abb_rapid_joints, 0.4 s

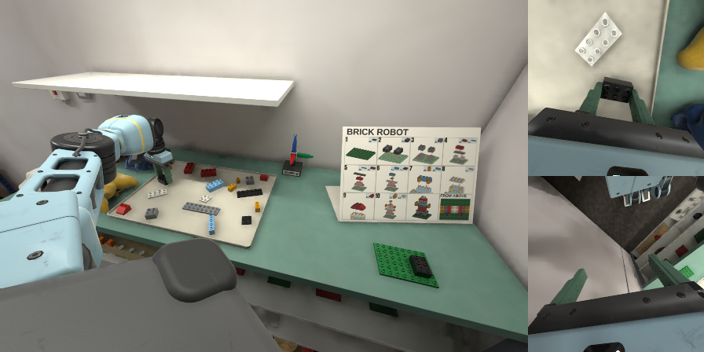R joints 36 126 35 121 -35 102 -134, 271 -310 386, 0 0 -100, 0 100 0, 110. L joints 107 85 -96 36 102 -80 -32, 285 835 27, -2 0 -100, -32 95 1, 47. Torso joints 405. Base. Head 50 34. Camera 171 68 488, 53 64 -56, 77 -64 0
T_ROB_R: MoveAbsJ [36.1,125.6,35.2,121.2,-35.2,102.2,-133.6], vmax, fine, tool0;
T_ROB_R: g_MoveTo 110.0;
T_ROB_L: MoveAbsJ [106.6,85.4,-96.2,35.9,102.2,-80.2,-31.9], vmax, fine, tool0;
T_ROB_L: g_MoveTo 46.6;
Set_torso [404.6];
Set_base [0.0,0.0,0.0];
Set_head [50.5,34.2];

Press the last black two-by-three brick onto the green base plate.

T_ROB_L: MoveAbsJ [111.1,92.1,-91.4,54.9,93.7,-84.8,-20.3], vmax, fine, tool0;
T_ROB_L: g_MoveTo 36.9;
Set_base [-0.1,0.0,0.0];
